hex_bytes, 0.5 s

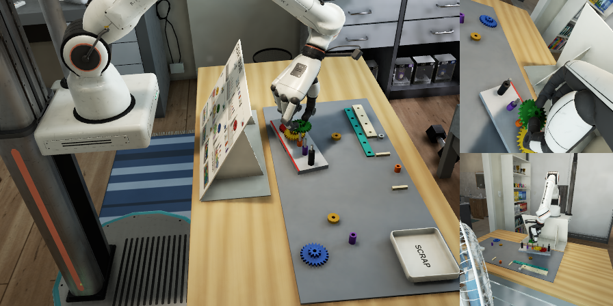R 145 747 1037, 0 100 -1, -71 -1 -70, 11, tips 24 43 154, 25 87 156, 9 64 89, -14 60 80, -31 59 72. Base. Camera 842, -5 63 78, 100 7 0

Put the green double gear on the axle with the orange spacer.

80881181E80A80C816FFF800800800800800800800800800800800800800800800800800800
